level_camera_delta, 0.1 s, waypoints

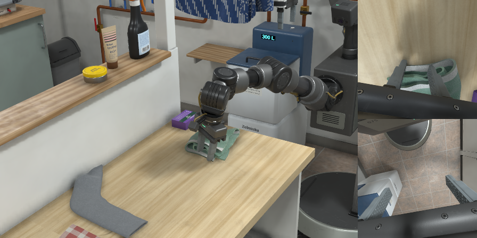R 425 673 2235, 0 100 0, -57 0 -82, 110. L 47 859 1490, -16 98 11, -55 -18 82, 43. Camera 879, -2 44 90, 100 4 0

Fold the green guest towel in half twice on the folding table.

R500500500 L499502499501496500497
